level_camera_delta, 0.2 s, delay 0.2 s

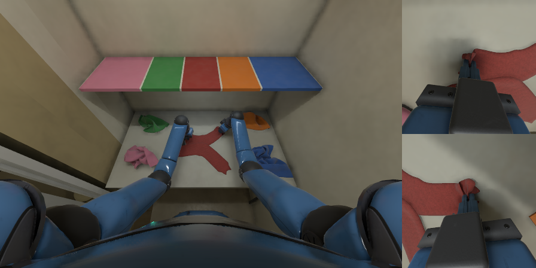R 142 759 575, -26 92 28, 72 -1 69, 5. L -94 761 517, 4 98 21, 98 0 -21, 5. Base. Head 0 54. Camera 1598, 0 81 58, 100 0 0

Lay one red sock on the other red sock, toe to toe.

R495483497505495497499 L503482504505513500499 B500500500
